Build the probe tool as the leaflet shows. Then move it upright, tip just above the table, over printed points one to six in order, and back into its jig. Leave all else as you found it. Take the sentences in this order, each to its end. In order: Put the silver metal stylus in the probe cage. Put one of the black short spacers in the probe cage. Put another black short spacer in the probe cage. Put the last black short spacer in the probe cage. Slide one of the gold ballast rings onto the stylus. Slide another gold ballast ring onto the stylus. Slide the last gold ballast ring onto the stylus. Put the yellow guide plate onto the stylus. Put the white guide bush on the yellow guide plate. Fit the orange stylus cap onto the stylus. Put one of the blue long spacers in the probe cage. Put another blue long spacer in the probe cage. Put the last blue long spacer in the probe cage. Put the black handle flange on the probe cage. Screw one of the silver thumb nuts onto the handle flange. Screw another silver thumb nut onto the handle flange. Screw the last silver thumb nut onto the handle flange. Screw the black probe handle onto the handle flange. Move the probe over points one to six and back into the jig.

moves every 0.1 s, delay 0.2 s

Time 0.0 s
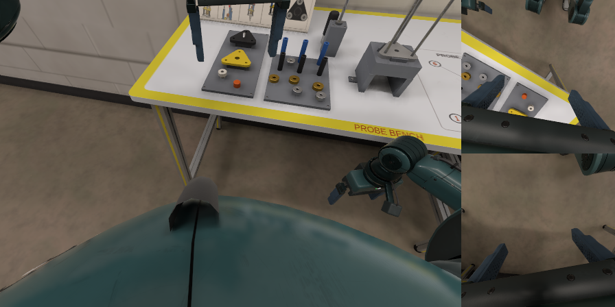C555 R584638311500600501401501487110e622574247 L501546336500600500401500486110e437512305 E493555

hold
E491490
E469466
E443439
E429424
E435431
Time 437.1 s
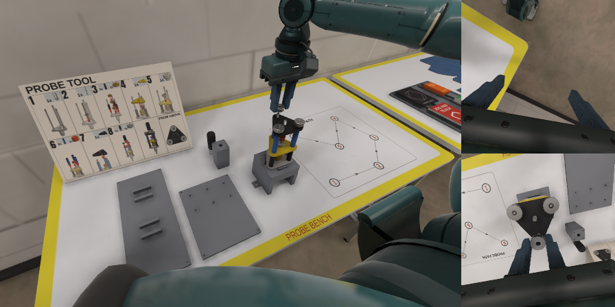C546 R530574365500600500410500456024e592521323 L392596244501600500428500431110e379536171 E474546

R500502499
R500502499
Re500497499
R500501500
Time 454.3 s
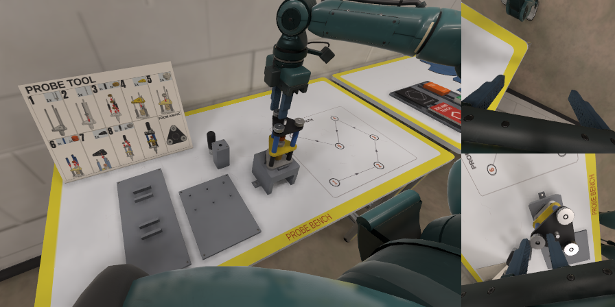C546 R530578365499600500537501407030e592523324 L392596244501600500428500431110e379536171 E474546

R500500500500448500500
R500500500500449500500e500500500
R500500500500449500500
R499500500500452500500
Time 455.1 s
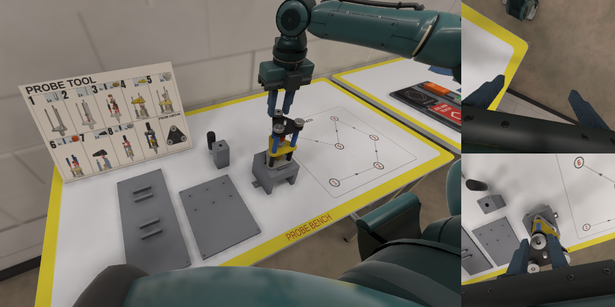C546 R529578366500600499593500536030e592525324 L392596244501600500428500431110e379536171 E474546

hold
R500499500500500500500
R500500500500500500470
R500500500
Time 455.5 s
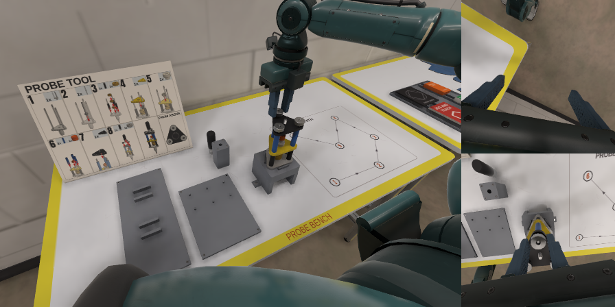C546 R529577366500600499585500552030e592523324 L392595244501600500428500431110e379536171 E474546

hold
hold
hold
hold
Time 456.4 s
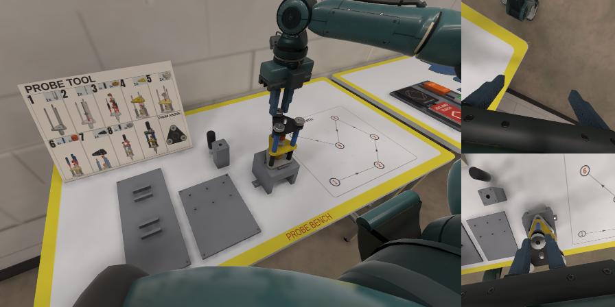C546 R529577366500600499592500539024e592524324 L392595244501600500428500431110e379536171 E474546

R500500500500549500500
R500500500500551500500
R501500500500552500500
R501500500500552500500e500497499
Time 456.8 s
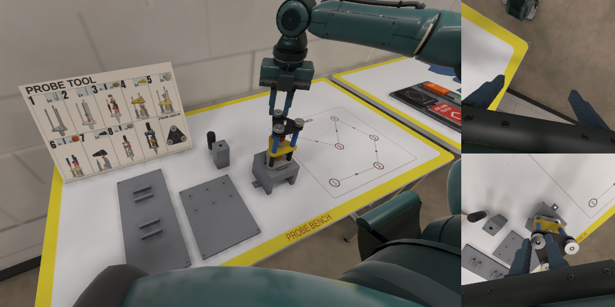C546 R530578366499600500596500473024e592524324 L392596244501600500428500431110e379536171 E474546

R501500500500551500500
R501500500500551500500
R500500500500552500500
R500500500500552500500e499496500
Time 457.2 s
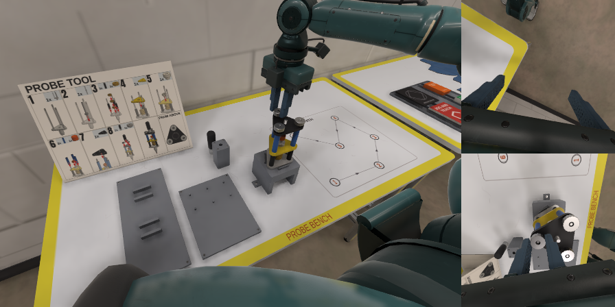C546 R530577366499600500551501414024e592523323 L392595244501600500428500431110e379536171 E474546

R500500500500552500500
R501500499500552500500
R501500499500552500500
R501500500500551500500e499497500
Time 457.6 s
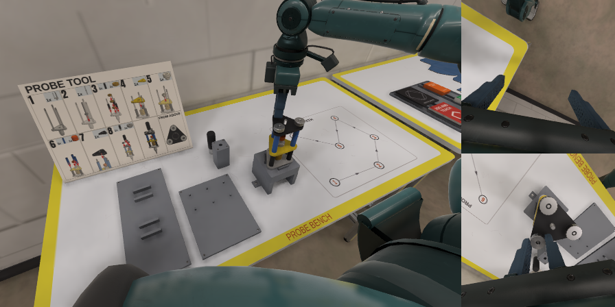C546 R530577365499600501476501403024e592522323 L392596244501600500428500431110e379536171 E474546

R500500500500551500500
R500500500500552500500
R500500499500552500500e500497500
R500500499500552500500
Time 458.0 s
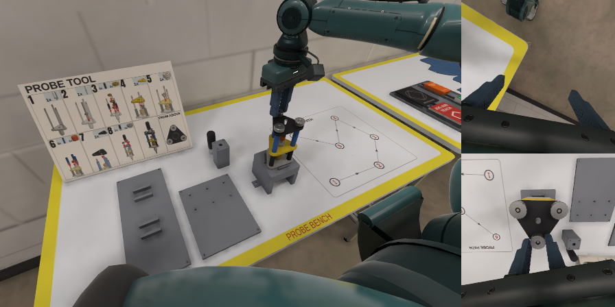C546 R530577365500600501416501446024e592521323 L392596244501600500428500431110e379536171 E474546

R500500499500551500500
R500500500500551500500
R500500500500552500500e499496499
R500500499500552500500
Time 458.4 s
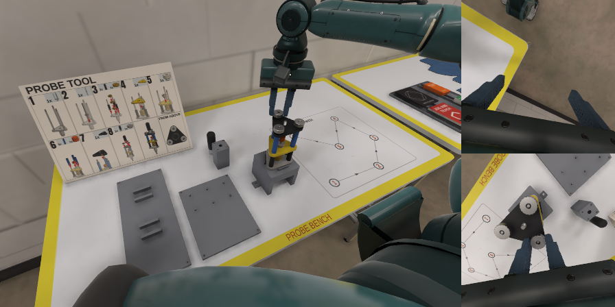C546 R530578365501600501402501520024e592522323 L392596244501600500428500431110e379536171 E474546

R500500499500552500500
R500500499500552501500
R500500500500551501500e500496500
R500500499500547500500
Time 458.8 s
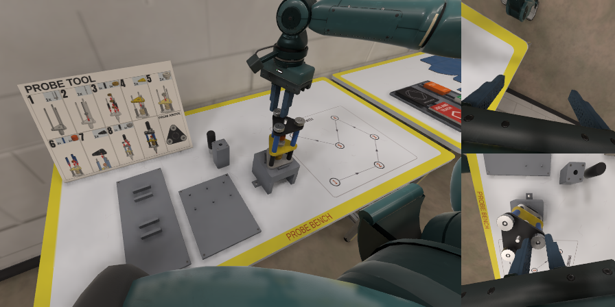C546 R529577365501600500436500577024e592520323 L392595244501600500428500431110e379536171 E474546

R500500499500542500500
R500500499500531500500
R500500500500520500500
R500500500500510500500
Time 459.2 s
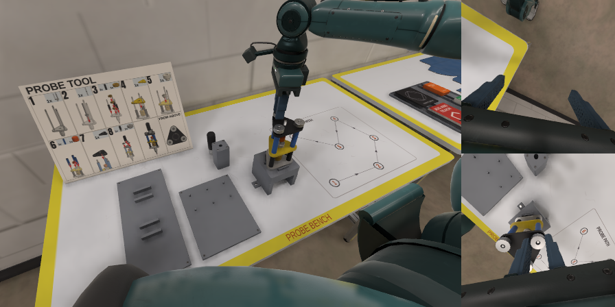C546 R529578365501600500500500600024e592520323 L392596244501600500428500431110e379536171 E474546

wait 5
R500501499
hold
hold
R500500500
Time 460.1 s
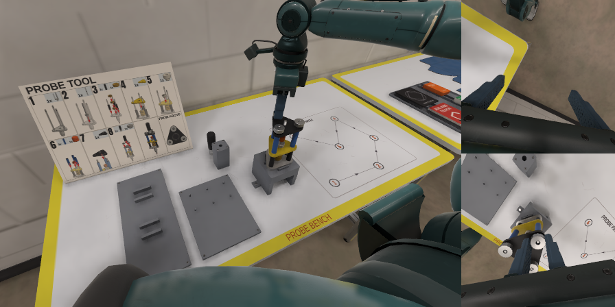C546 R529578365501600500519500598024e592520323 L392596244501600500428500431110e379536171 E474546

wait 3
R500500500500500500514
R500500500500500500506
hold
hold
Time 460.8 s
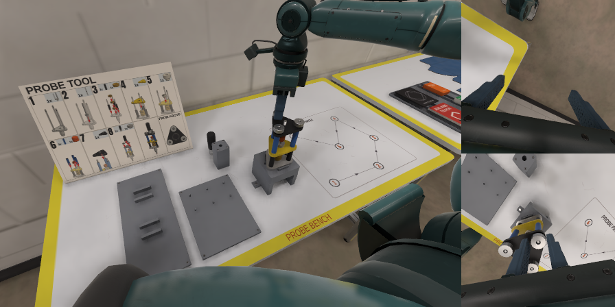C546 R529578365501600500519500598029e592520323 L392596244501600500428500431110e379536171 E474546

hold
R500501500
R500502500500497500500
R500502500500492500500
R500500500500483500500
R500500500500471500500
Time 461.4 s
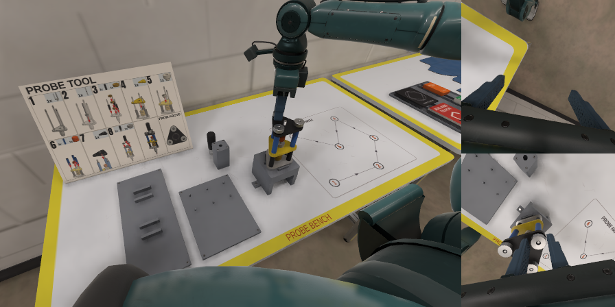C546 R529579365501600500515500599030e592520323 L392596244501600500428500431110e379536171 E474546

R501500500500461500500
R501500500500454500500e500500500
R500500500500450500500
R499499500500448500500
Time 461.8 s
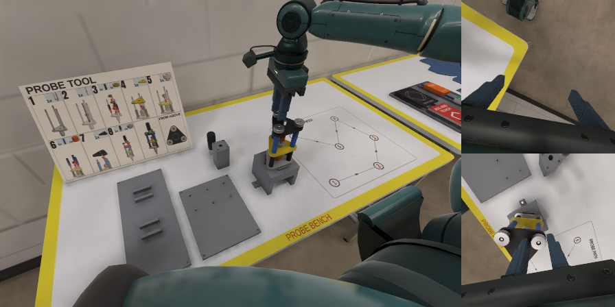C546 R529579365501600500469500595030e592521323 L392596244501600500428500431110e379536171 E474546

R500499500500448499500
R500500500500449499500e499500500
R500500500500449500500
R500500500499448500500
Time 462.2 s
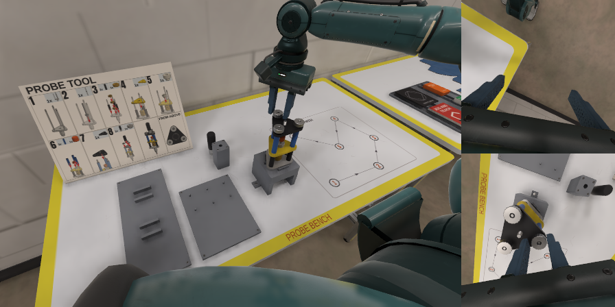C546 R530578364501600501412501547030e592522323 L392596244501600500428500431110e379536171 E474546

R500500500499448500500e500500501
R500500500500449500500
R500500500500449500500
R500501500500448500500
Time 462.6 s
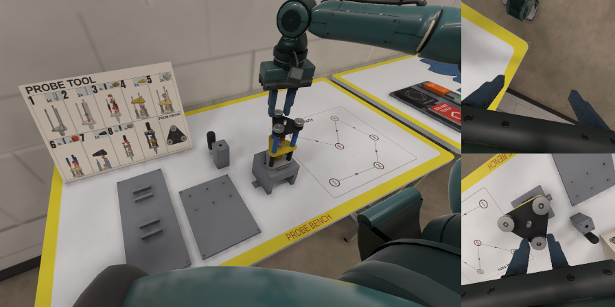C546 R530579364500600501404500473030e592523323 L392596244501600500428500431110e379536171 E474546

R500500500500448500500e500499500
R500500500500449500500
R500500500500449500500
R500501500500448499500
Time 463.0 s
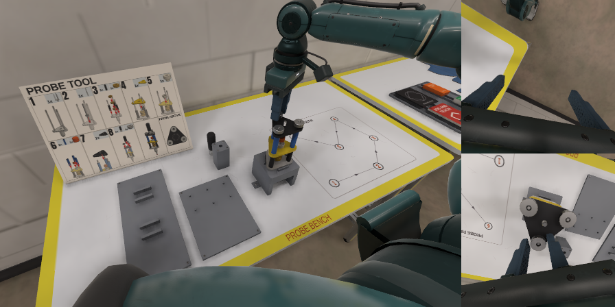C546 R530579365500600501450500414030e592524323 L392597244501600500428500431110e379536171 E474546

R500500500500448500500e500500500
R499500499500448500500
R500500500500449500500
R500500500500449500500
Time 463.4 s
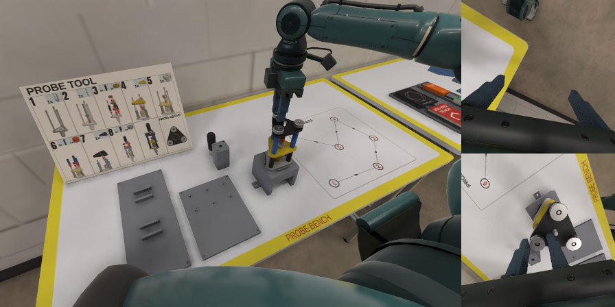C546 R530579365500600500514500401030e592524323 L392597244501600500428500431110e379536171 E474546

R500500500500448500500e501500499
R500500500500448500500
R500499500500448500500
R500500500500449500500
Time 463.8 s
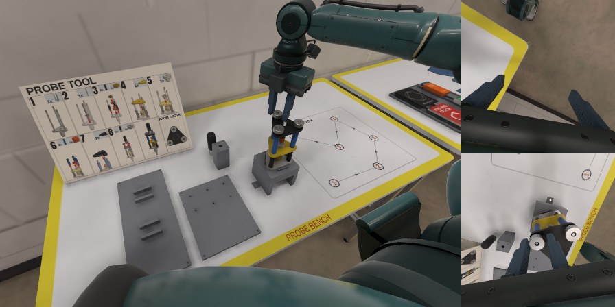C546 R530579365500600500585500447030e592525323 L392597244501600500428500431110e379535171 E474546

R500501500500450500500e500499499
R500500500500454500500 Le500501500
R500499500500461500500
R500500500500472500500
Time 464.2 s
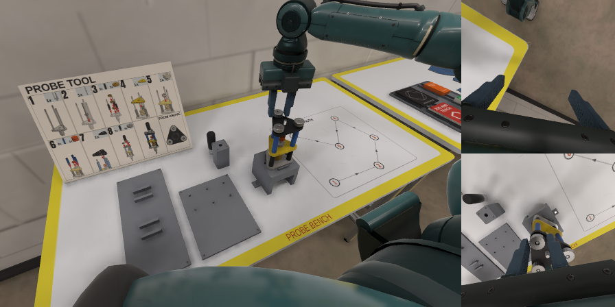C546 R530578366500600499598500519030e592524323 L392596244501600500428500431110e379535171 E474546

R501501500500484500500
R500500500500493500500
hold
hold
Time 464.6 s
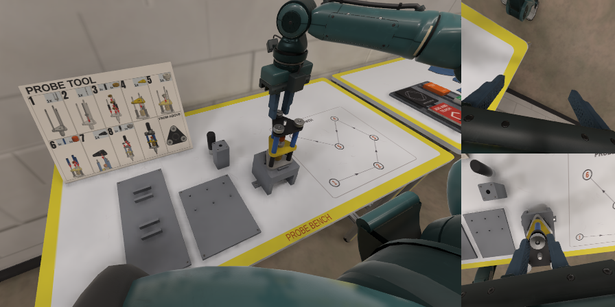C546 R530579365500600499586500551030e592524323 L392596244501600500428500431110e379536171 E474546

R500500501500500500470
hold
hold
R500500500
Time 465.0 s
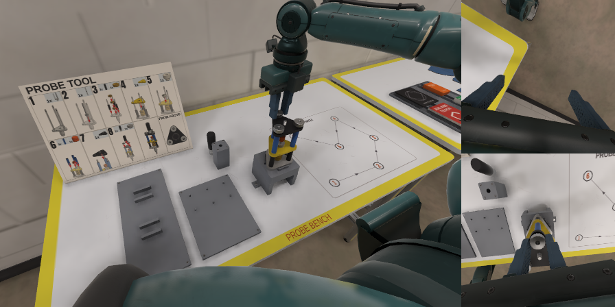C546 R529579366500600499585500553025e592524324 L392596244501600500428500431110e379536171 E474546

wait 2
R500500500500507500500
R500500500500515500500
R500500500500526500500
R500500501500536500500
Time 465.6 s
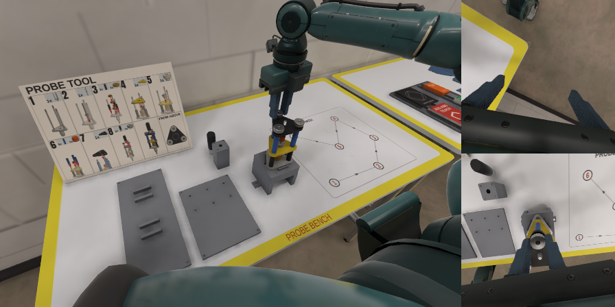C546 R529579366500600499587500549024e592524324 L392596244501600500428500431110e379536171 E474546

R500500501500545500500
R500500500501549500500
R500500500501551500500e501496499
R500499500500552500500
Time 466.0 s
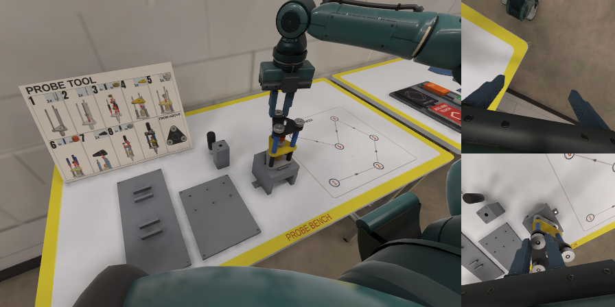C546 R530579366500600499599500510024e592525324 L392596244501600500428500431110e379536171 E474546

R501499500500552500500
R501499500500552500500
R501499500500552500500e500497499
R501500500500551500500
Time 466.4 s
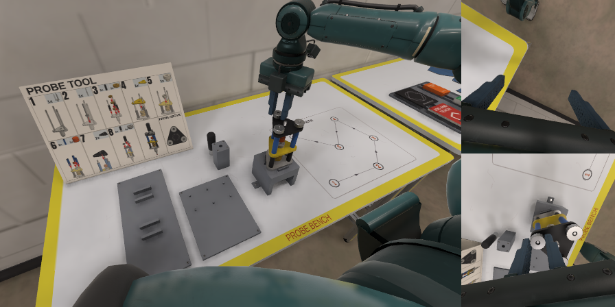C546 R530579365499600500573501432024e592525323 L392597244501600500428500431110e379536171 E474546

R501500499500551500500
R501500499500552500500
R501500500500552500500e499497500
R501500500499552500500
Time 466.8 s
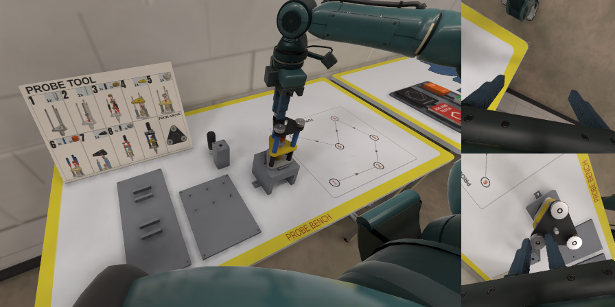C546 R530578365499600501515501401024e593523323 L392596244501600500428500431110e379536171 E474546

R501500500499552499500
R500500499500551499500
R500500499500551500500e500496500
R500500500500552500500
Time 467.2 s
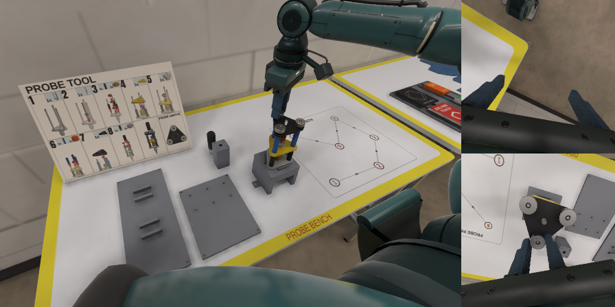C546 R530578365500600501442501419024e592523323 L392596244501600500428500431110e379536171 E474546

R500500500500552500500
R500500499500552500500
R500500499500551500500e500497499
R500500499500551500500
